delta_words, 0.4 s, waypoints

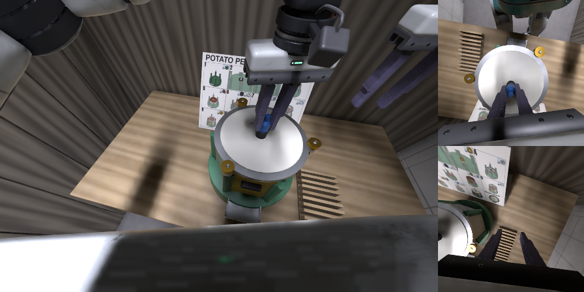R 366 230 287, 0 100 0, 100 0 -7, 50. L 108 256 236, 0 100 0, -100 0 -7, 23. Base. Head -3 56. Camera 523, 0 83 56, 100 0 0

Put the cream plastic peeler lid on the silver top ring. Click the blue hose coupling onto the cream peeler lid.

R away 1 tipaway 0 L down 11 tipaway 0 close 23 B500500500 E500500
